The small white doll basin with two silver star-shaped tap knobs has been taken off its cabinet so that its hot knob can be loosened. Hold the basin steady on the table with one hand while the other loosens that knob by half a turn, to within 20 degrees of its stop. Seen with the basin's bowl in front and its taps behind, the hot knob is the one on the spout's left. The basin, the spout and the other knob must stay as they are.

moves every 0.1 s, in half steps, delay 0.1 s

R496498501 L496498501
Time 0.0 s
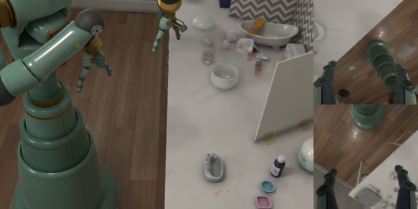C544 R464685454500600500573500569083t500451596i500549597e413668428 L511690505500600500427500432083t500550596i500451597e510673562

R496502501 L497500499
R497508499e502510499 L497508499e502512496
R498518501e502522499 L497518499e502522496
R498528501e503530498 L498528501e502532496
R497536499e502538496 L497536502e502540496
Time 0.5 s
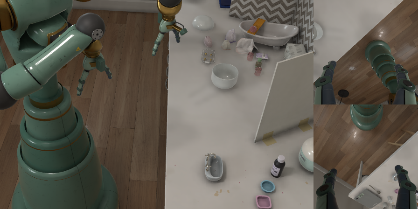C544 R464689454500600500573500569083t500450596i500549597e413672428 L511694504500600500427500432083t500550596i500451597e511677562

R497544499e502546496 L496544501e502546496
R497552499e501548497 L497550499e502544499
R496548501e499544496 L497546499e502540499
R496540501e502540496 L496540501e503540498
R497538499e505540497 L497538502e504542495
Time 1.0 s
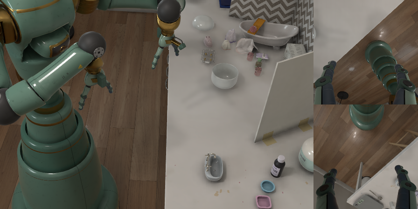C544 R464702454500600500573500569083t500450596i500549597e413684426 L511707504500600500427500432083t500550596i500451597e511689563

R498540501e505542497 L498540501e504544495
R497540502e504544495 L497540499e504544495
R496540501e504544495 L497540499e504544495
R497538499e504542495 L497538499e504544495
R497536499e504540495 L498536501e504542495
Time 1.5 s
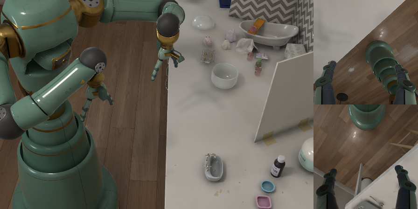C544 R464713454500600500573500569083t500450596i500549597e414696425 L511719504500600500427500432083t500550596i500451597e512700562

R497540499e504542495 L497538502e504542495
R497542499e504544495 L496542501e504544495
R498540501e504542495 L497540499e506542494
R497542502e504544495 L498542501e504544495
R496540501e504542495 L498538501e504542495
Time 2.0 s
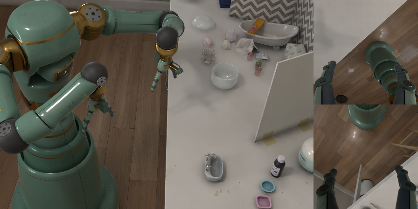C544 R464725454500600500573500569083t500450596i500549597e415707424 L511730504500600500427500432083t500550596i500451597e513712562

R497538499e504540495 L497536499e506540494
R497536499e506540494 L496536501e506542494
R496540501e506544494 L496542501e504546495
R497540502e506544494 L498540501e504544495
R498538501e506542494 L498538501e505542497
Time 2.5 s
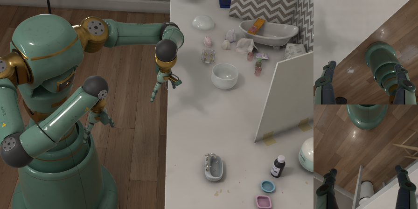C544 R464736454500600500573500569083t500450596i500549597e416719422 L511741504500600500427500432083t500550596i500451597e514723562

R497538499e506542494 L497538502e506542494
R497536499e506540494 L496536501e506544494
R497530502e507536493 L497528499e506540491
R497520502e507528496 L497520499e506532491
R496510501e503516498 L497510502e504520495
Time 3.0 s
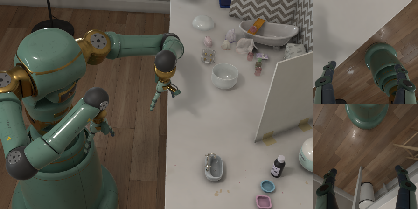C544 R464745454500600500573500569083t500450596i500549597e418728420 L511750504500600500427500432083t500550596i500451597e515733562

L497502502
hold
hold
hold
hold
E500519
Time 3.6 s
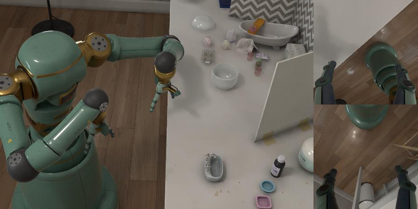C544 R464745454500600500573500569083t500450596i500549597e418729420 L511750505500600500427500432083t500550596i500451597e515734562

hold
hold
hold
hold
hold
R498498501
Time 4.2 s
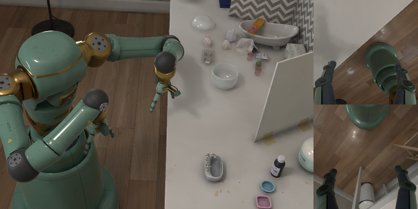C544 R464745454500600500573500569083t500450596i500549597e418729420 L511750505500600500427500432083t500550596i500451597e515734562

R498496501e502500499 L497496499e504500495
Re504500495 Le507500496
Re506504494 Le508504494
Re506504494 Le508506494
Re507504496 Le507506496
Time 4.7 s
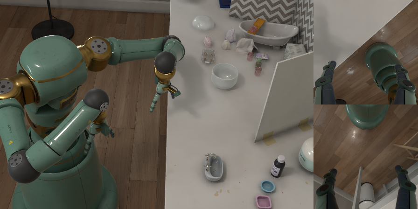C544 R464745454500600500573500569083t500450596i500549597e419729419 L511750505500600500427500432083t500550596i500451597e517734561

R496500501e505506497 L497498502e506506494
Re503506498 L498500501e504506495
R498500501
Re502502499 Le502500496
hold
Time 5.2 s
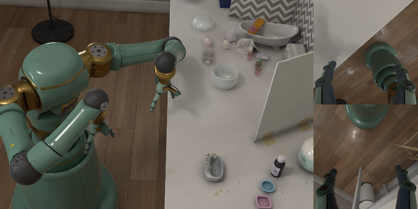C544 R464745455500600500573500569083t500450596i500549597e420730419 L511750505500600500427500432083t500550596i500451597e517735561

hold
R497498499
hold
Rt500498499i500502499
Rt500491495i500509495
Rt500483489i500517489
Rt500480485i500521485
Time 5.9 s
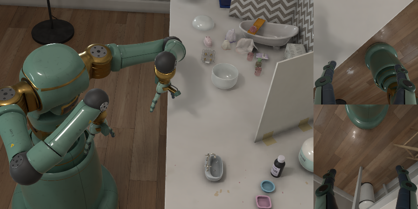C544 R464745454500600500573500569083t500446594i500553595e420730419 L511750505500600500427500432083t500550596i500451597e517735561

Rt500485487i500517486
Ri500510491
hold
Rt500497497
Ri500500501
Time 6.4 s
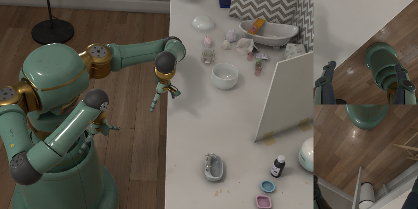C544 R464745454500600500573500569083t500429581i500573580e420730419 L511751505500600500427500432083t500550596i500451597e517735561

R504500499503506498500t500501501i500498502e497498499 L500496493499498498500
R516500499508516494500t500506505i500492507e491490497 L505490482497494499500
R525502498513524491500t500502503i500498503e488484496 L509486474496488501500e507492478
R531504496518528491500t500509508i500487510e486482497 L511484469493486500500e508486473
R538502496521532488500t500500499i500502498e491490497 L513482462492484498500e508484468
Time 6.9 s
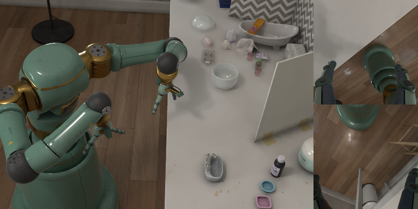C544 R469746454506599509583490556083t500432585i500565588e418726418 L513748499500600497432498426083t500550596i500451597e519733557

R543502496524538486500t500501500e499506498 L516480456492482498500e508482466
R550504496526542485500t500499498 L520476451490480499500e508478461
R554504495529546483500t500501501 L522474447490478499500e506472462
R557504496531550482500t500502502i500504496 L523474444489476498500e504470463
R557504496531552482500i500506494 L523474444489476498500e504470459
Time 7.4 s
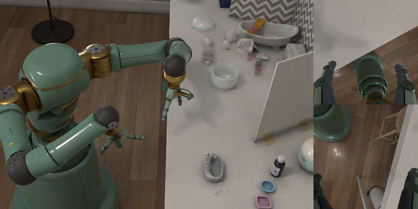C544 R484747453527592528594468513083t500434586i500566587e419730418 L519742485502599488448491415083t500550596i500451597e520726548

R558502497529550483500t500507505i500497502 L523474444487478499500e502478456
R557502498529550483500t500503502i500501498 L523474444487478499500
R557502498531550482500t500502502i500495503 L522476442490476499500
R558502497530550480500t500501501i500497501 L522476442490476499500
R558504497529550483500t500502501i500498500 L523476444487476499500
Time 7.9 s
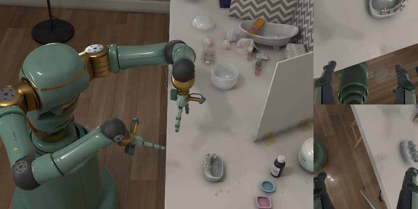C544 R502748452556576532581458459083t500439589i500561591e421737419 L526736469506598479468482407083t500550596i500451597e520722535

R557504498529550483500t500503502i500500499 L523476444487476499500
R557506498531550482500i500502497 L523478441489476498500
R557506498531550482500t500505503i500508494 L523480441489476498500
R557508498531550482500t500514506i500494503 L523482441489476498500
R557508498531550482500t500499500i500502498 L524484443489476498500
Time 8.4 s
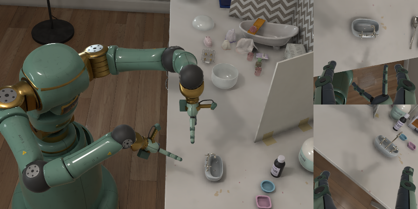C544 R518750451580557519544466417083t500446593i500561591e427744423 L534730453513595471489472405083t500550596i500451597e517718522

R555508497529550483500t500496498i500499499 L524490443490478499500
R554508498528546484500t500497499i500494502 L523494444490480499500
R549510498526542485500t500497498i500499500 L520500451490480499500
R544512497523538487500 L518504459490482499500
R537512497520534487500e531520535 L517512467492484498500
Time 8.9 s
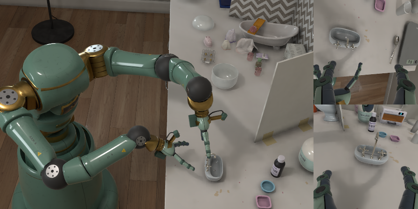C544 R533753450590543496502486401083t500443592i500557592e437752433 L541730439519592465508463407083t500550596i500451597e512716508

R531512499517530489500 L512518475493486497500
R523510499513524491500 L508522483494490499500
R518508498512520492500 L504522492496492501500
R512506499508514494500 L501514497497494499500
R503502501 L498506501
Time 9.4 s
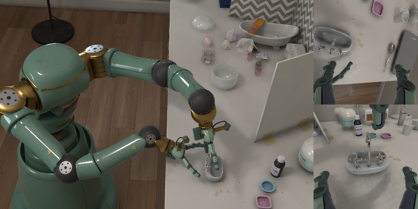C544 R540756449591538482480500402083t500441591i500558592e442756440 L544735434524590463516459410083t500550596i500451597e511718505

hold
hold
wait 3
R496496501 L492496503
hold
R496496501
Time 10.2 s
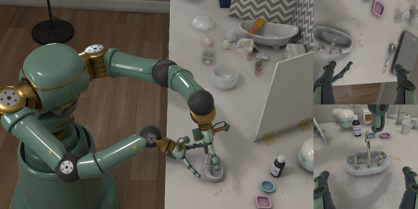C544 R540755449591537481480500402083t500441591i500558592e442756440 L543735434524590463516459410083t500550596i500451597e511718506

hold
hold
R505502497 L496506501
R514508493t500501500 L496514498500498500500
R518508491500498500500 L496516498
R514508493t500502501i500498501 L496516498
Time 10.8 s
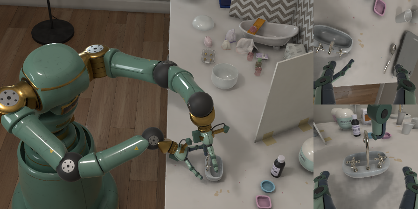C544 R543757448591538482480500402083t500442591i500558592e444755441 L543738434524590463517459410083t500550596i500451597e512720506

R514506496t500506503i500491504 L496514498
R514504496t500502502i500497502 L496512498500498500500
R511502498t500503502i500494503 L494508499
R506502498500498500500t500502502i500498502 L496506501
R506502498t500511503i500489502 L496504501
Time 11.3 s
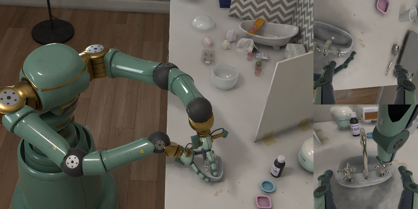C544 R547759446591538483481500402083t500446594i500551595e446754444 L543741433524590464518459411083t500550596i500451597e512722506

R504502499t500511502i500489501 L496502501
Rt500511501i500493501
Rt500504502i500493503 L497500502
Rt500505503i500483505
R497500499t500510504i500471504
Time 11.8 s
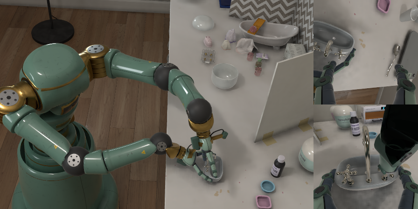C544 R548759446591538483482500402083t500452596i500547596e447754445 L543742433524590464518459411083t500550596i500451597e512722506

Rt500513504
Rt500518505
Rt500519505i500475501
Rt500518504 L496498501
Rt500517504 L496500501
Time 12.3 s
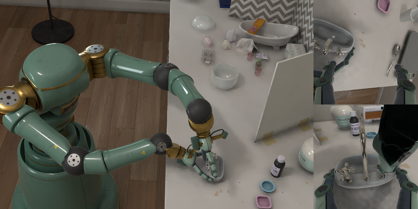C544 R548759446591538483482500402082t500452596i500545597e447754445 L543742433524590464518459411083t500550596i500451597e512722506

L498510501499502498500
L502520499499504498500
L502520499500504500500
L500516500500502500500
L498510501
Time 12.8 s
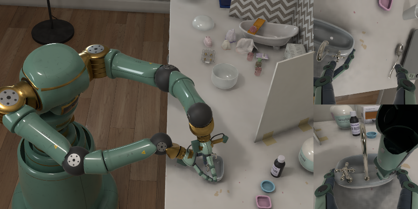C544 R548759446591538483482500402083t500452597i500545597e447754445 L544746433524590463516459410083t500550596i500451597e513724507

L497506499
L496502498
L494500494
L493498493
L493498493
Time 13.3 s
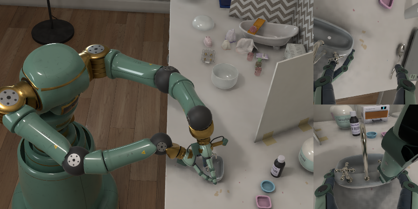C544 R548759446591538483482500402083t500452597i500545597e447754445 L543747431524590463516459410083t500550596i500451597e512725505

L494498492
L498498489
L502498492
L503498493
L506498494
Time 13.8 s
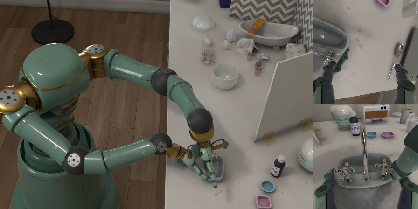C544 R548759446591538483482500402083t500452597i500545597e447754445 L544747429524590463516459410083t500550596i500451597e510724502

Rt500516504i500473502 L507498496
L507498500
L507498503
L505498504
L503498505
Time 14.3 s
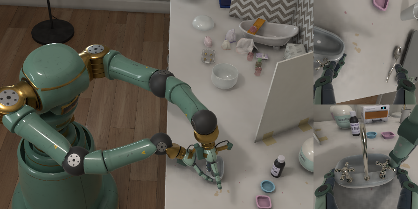C544 R548759446591538483482500402083t500452597i500545597e447754445 L547747428524590463515459410083t500550596i500451597e509724500

L504498507
L502498506
hold
hold
hold
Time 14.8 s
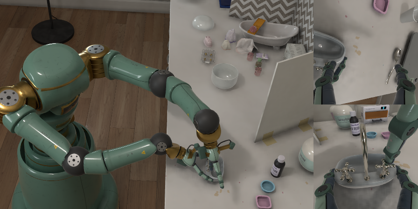C544 R548759446591538483482500402083t500452597i500545597e447754445 L548747429524590463515459410083t500550596i500451597e509724500

L495494503
Rt500512503i500479502 L494490502
Rt500504502i500493502 L492482503
Rt500499500i500501500 L491474504
Rt500497499i500503500 L491466504
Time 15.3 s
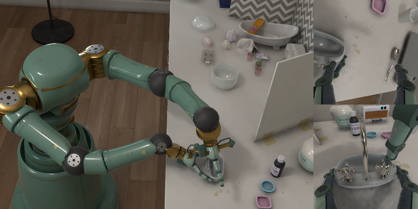C544 R548759446591538483482500402083t500450596i500547596e447754445 L547744429524590463515458410083t500550596i500451597e508722499

R496498501t500496498i500505500 L489460505
R489494502t500491494i500511495 L488458503
R481490503t500492495i500508496 L487458506
R470488506t500497498i500505497 L480452513
R462484508 L474450522
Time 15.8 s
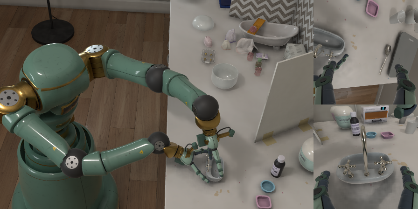C544 R544758447591538483482500402083t500441591i500557593e444755442 L545732430524590463516459410083t500550596i500451597e506715499

R456478510e477504472 L468464536
R449474510 L461480546
R437466513 L457494551
R426460516 L460498548
R431464515 L468496538
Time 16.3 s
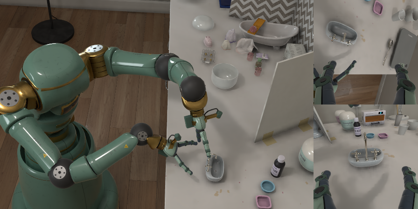C544 R529750450591538483482500402083t500443592i500557593e436757434 L536727441524590463516458410083t500550596i500451597e514716514

R441470513e476496478 L475494527
R465482509 L486496514
hold
hold
hold
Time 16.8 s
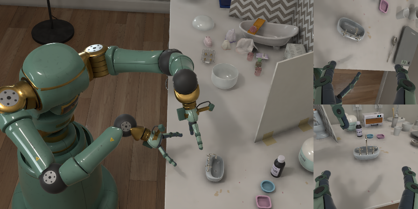C544 R522747452591538483481500402083t500443592i500557593e433757431 L533727445524590463516459410083t500550596i500451597e516716517

hold
hold
hold
hold
hold
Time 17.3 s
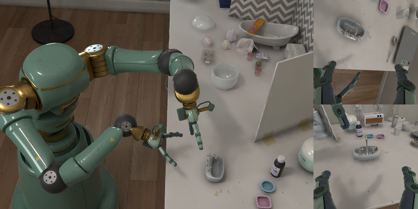C544 R522747452591538483482500402083t500443592i500557593e433757431 L533727445524590463516459410083t500550596i500451597e516716517

hold
hold
hold
hold
hold
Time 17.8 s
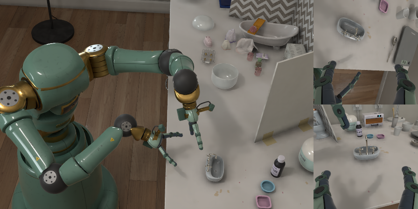C544 R522747452591538483482500402083t500443592i500557593e433757431 L533727445524590463516459410083t500550596i500451597e516716517

done
